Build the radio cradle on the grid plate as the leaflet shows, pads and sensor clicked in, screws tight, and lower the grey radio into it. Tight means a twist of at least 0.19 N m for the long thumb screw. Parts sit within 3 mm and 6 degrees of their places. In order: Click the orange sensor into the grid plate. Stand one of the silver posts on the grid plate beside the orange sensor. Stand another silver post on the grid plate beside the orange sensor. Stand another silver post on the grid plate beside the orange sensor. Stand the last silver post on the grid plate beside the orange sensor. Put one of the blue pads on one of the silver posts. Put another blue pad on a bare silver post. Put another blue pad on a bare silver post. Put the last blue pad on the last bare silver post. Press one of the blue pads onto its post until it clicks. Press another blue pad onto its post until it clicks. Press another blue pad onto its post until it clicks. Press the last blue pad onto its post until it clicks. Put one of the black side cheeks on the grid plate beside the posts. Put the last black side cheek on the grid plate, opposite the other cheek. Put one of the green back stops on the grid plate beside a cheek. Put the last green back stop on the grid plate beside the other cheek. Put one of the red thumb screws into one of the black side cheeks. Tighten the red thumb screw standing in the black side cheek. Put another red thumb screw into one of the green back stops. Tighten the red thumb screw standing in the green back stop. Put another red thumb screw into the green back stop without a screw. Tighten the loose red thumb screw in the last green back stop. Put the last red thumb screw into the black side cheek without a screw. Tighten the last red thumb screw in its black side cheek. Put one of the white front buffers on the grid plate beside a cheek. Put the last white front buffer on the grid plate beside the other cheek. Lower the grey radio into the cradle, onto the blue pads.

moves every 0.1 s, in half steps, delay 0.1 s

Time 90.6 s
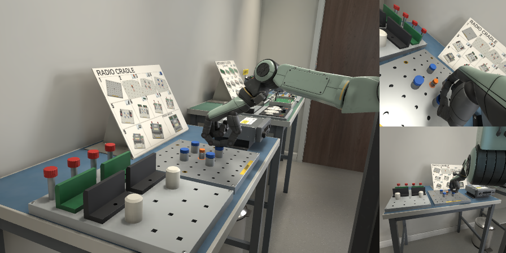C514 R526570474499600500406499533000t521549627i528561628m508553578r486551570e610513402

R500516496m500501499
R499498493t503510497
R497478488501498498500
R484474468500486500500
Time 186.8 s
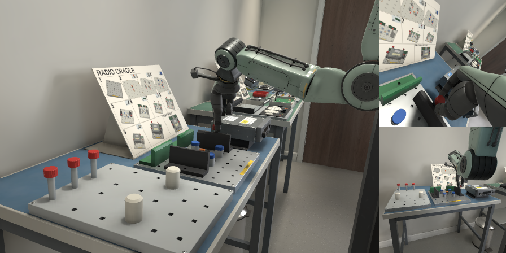C514 R526558495500600501507499600010t519536650i522576650m508554584r487550574e597513414

Rt500497499i500505500
Rt495499500i505503500
Rt488502500i511498500
Rt484507500i514493500
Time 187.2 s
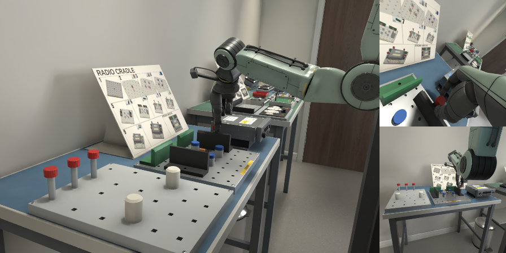C514 R525557495500600501507499600015t516533649i525580650m508554584r487550574e597513414

Rt487508500i511492500
Rt497510500i504491499
Rt507513499i496488497
Rt513516498i493485495
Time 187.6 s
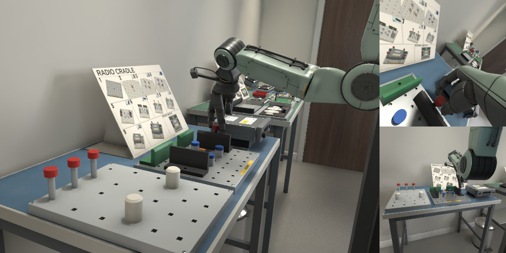C514 R526557495500600501507499600000t503544649i536568649m508554584r487550574e597513414

R500500500t515510499i494490497
hold
Rt514509498i494490496
Rt514511497i494489495
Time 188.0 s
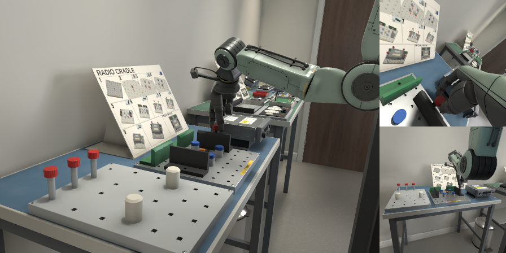C514 R526557495500600501507499600001t507542650i534570650m508554584r487550574e597513414

Rt514512497i493489495
Rt515514496i494488495
Ri494488495
Rt514517495
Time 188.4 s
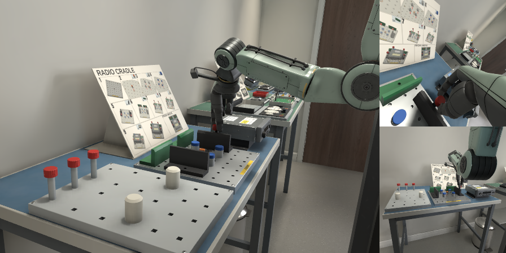C514 R526557495500600501507499600007t512538650i527573650m508554584r487550574e597513414

Ri497486495
Rt505500499i497502500
Rt503497499i498504500
Rt503496499i500505500
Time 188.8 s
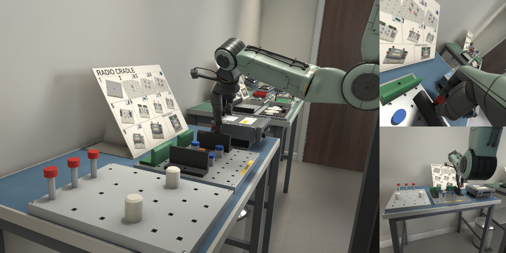C514 R526558495500600501507499600011t517535649i521576650m508554584r487550574e597513414

Rt498498500i503503500
Rt491501500i509500500
Rt486506500i514495500
Rt486509500i513492500
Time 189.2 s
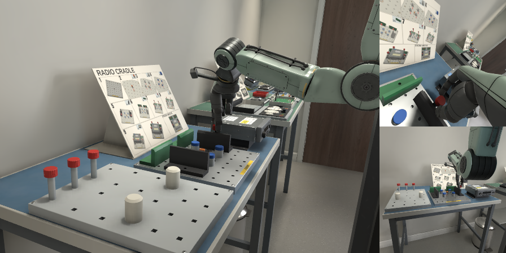C514 R525557495500600501507499600012t509535649i531578650m508554584r487550574e597513414

Rt493509500i507492500
Rt503511499i499490498
Rt511514498i493486496
Rt513515498i493486495
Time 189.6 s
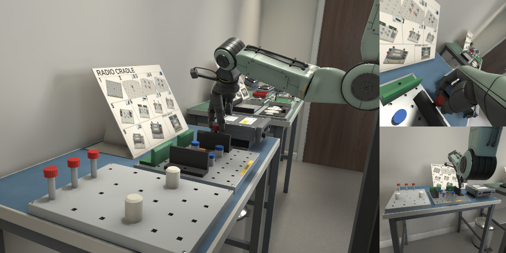C514 R526558495500600501507499600000t504544649i536569649m508554584r487550574e597513414

R500500500t513508500i494490497
Rt514508499
Rt515509498i494490496
Rt515510497i493489495
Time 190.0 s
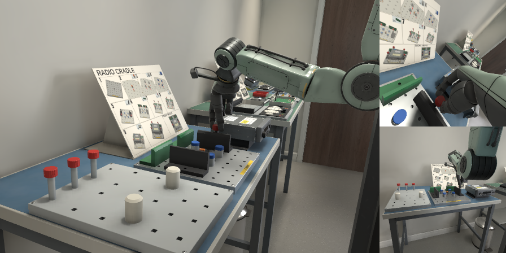C514 R526557495500600502507498600000t507543649i533570650m508554584r487550574e597513414

Rt515511496
Rt516513496i494488495
Rt516514496i495487495
Rt516515496i496487495
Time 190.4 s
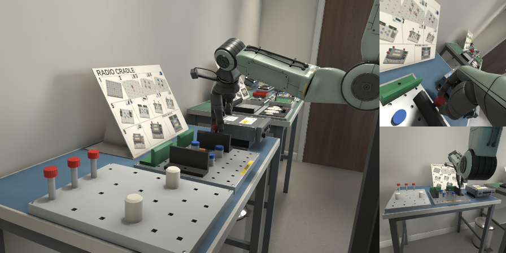C514 R526558495500600501507499600005t509540648i526573650m508554584r487550574e597513414

Rt516516496
Rt511511497i500490496
Rt509501500i499500499
Rt508494501i499506500
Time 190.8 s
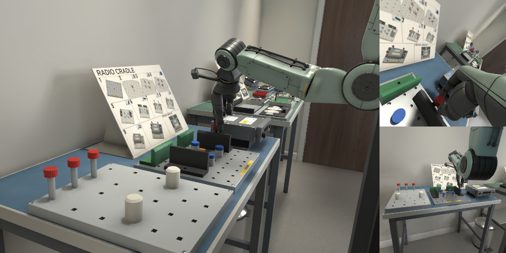C514 R526558495501600501507499600007t512538648i522575650m508554584r487550574e597513414

Rt507494501
hold
hold
hold
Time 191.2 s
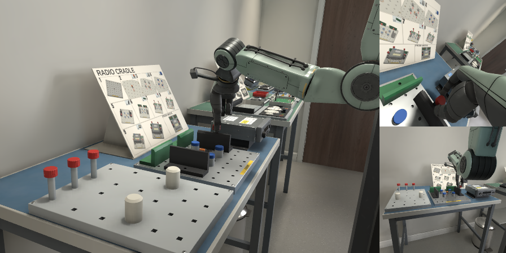C514 R525558495500600501507499600015t519533649i521580650m508554584r487550574e597513414

hold
Rm500500502r500499502
Ri499500500m499498505r500498505
Rm499499505r500498505
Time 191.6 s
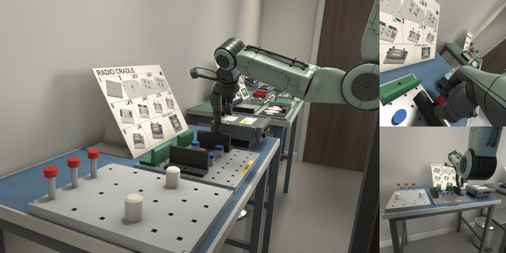C514 R525558495500600501507499600015t519533649i521580650m508553586r487550575e597513414

Rt501506499i500498500
Rt500507499i500496500r500500501
Rt500503499i500496500
Rt500500499i500496500
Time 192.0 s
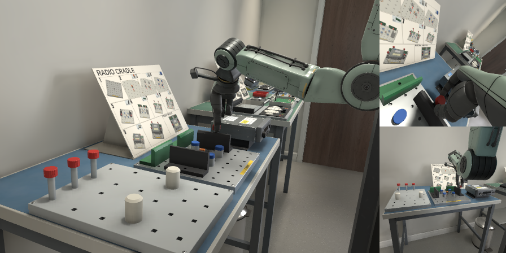C514 R525558495500600501507499600011t519535649i520578650m508553590r487548580e597513414

Rt500503499i500498499
Rt501509498i501493498m500500498r500500498
Rt502515497i502488497m500500496r500500496
Rt502517496i502487497
Ri502487496m500500496r500500496
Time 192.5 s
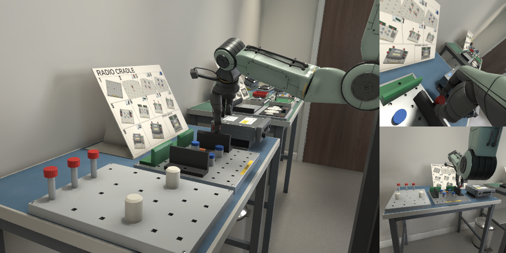C514 R526558495500600501507499600010t519536648i521576650m508553588r487548577e597513414

Rt501509497i501491497m500500503r500500502
Rt500496500i500503500m500500505r500500505
Rt498495500i501505500m500501506r500500506
Rt493497500i507503500m500501504r500500504
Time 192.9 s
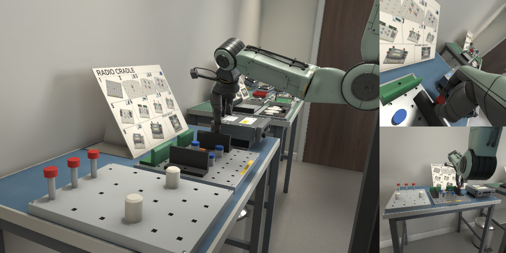C514 R526558495500600501507499600011t519535648i521576650m508552588r487548578e597513414

Rt487503500i513498500m500501503r500500503
Rt485508500i515493500m500501502
Rt489509500i510492500m500501502r500501502
Rt498510500i502490499
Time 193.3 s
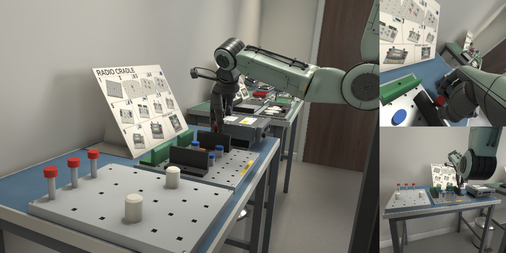C514 R525558495500600501507499600011t506535649i534576650m508554593r487548582e597513414

Rt508513499i495487497m500500502r500500502
Rt513515498i492485495
Rt513508499i494490496r500500501
Rt513507499i494491496
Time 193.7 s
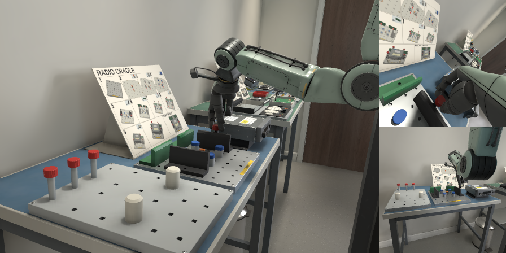C514 R526558495500600501507499600000t505545649i536567649m508554595r487548585e597513414

Rt514507499i494491496
Rt515508498i494490496m500501501
Rt516509497i493490495r500500501
Rt518510497i493490495
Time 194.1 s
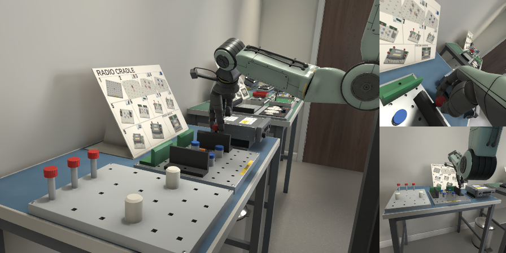C514 R525558495500600501507499600000t505543648i532570650m508555596r487549585e597513414

Rt518511497i493489495
Rt519512497
Ri498487496
Rt513510497i500488496
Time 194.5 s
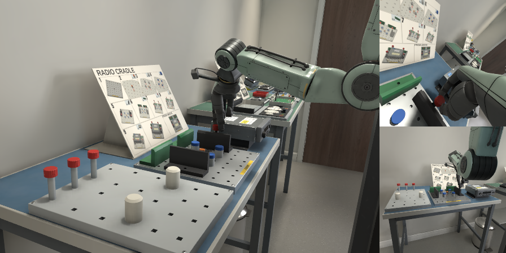C514 R526558496501600501507499600004t508541647i523573649m508555596r487549586e597513414

Rt510501499i500496498
Rt509491501i499506500
Rt509490502i499507501
hold
